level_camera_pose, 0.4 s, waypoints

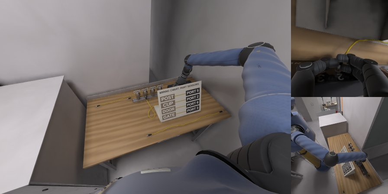R 331 792 786, -22 97 -14, -89 -26 -39, 0, tips 0 -11 159, 15 1 157, -15 13 161. Base. Head -15 48. Camera 850, 0 75 66, 100 0 0
R583698446478597486411474461000t500500500i500500500m500500500 B500500500 E500500

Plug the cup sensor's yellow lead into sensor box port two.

R582698449t500514489i500497498m500484492
